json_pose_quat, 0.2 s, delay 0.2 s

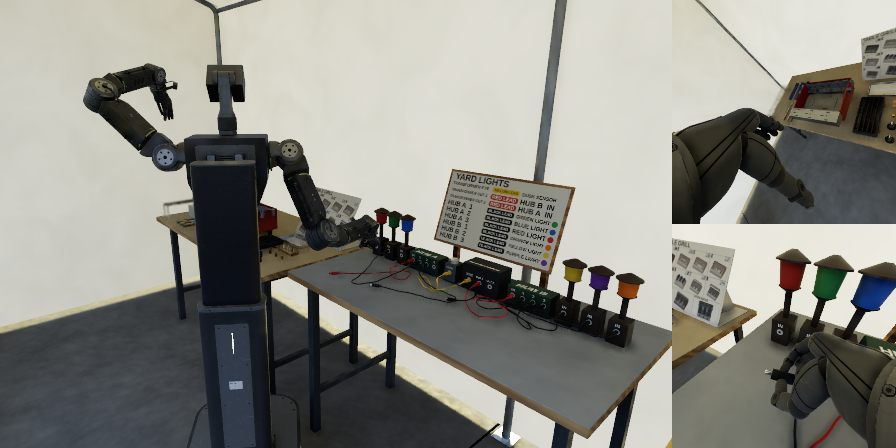R 296 -521 917, 42 35 -84, 64 -77 0, 3, tips 13 27 90, 16 47 92, 5 38 53, -8 36 47, -18 35 43. L 479 303 1465, 0 0 -100, -100 0 0, 81, tips 13 10 103, 18 -89 104, 3 -90 105, -11 -90 102, -24 -88 86. Base. Camera -1557 -218 1570, 96 -9 -28, -10 -100 0
{"right": {"position": [0.296, -0.521, 0.917], "rotation": [0.096, -0.901, -0.328, -0.267], "gripper": 0.003, "thumb": [0.013, 0.027, 0.090], "index": [0.016, 0.047, 0.092], "middle": [0.005, 0.038, 0.053], "ring": [-0.008, 0.036, 0.047], "little": [-0.018, 0.035, 0.043]}, "left": {"position": [0.479, 0.303, 1.465], "rotation": [0.000, -0.707, 0.707, 0.000], "gripper": 0.081, "thumb": [0.013, 0.010, 0.103], "index": [0.018, -0.089, 0.104], "middle": [0.003, -0.090, 0.105], "ring": [-0.011, -0.090, 0.102], "little": [-0.024, -0.088, 0.086]}, "base": [0.000, 0.000, 0.000]}

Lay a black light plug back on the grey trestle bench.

{"right": {"position": [0.296, -0.521, 0.918], "rotation": [0.096, -0.901, -0.328, -0.266], "gripper": 0.000, "thumb": [0.016, 0.036, 0.086], "index": [0.017, 0.038, 0.087]}, "left": {"position": [0.479, 0.304, 1.465]}, "base": [0.022, 0.013, -0.014]}
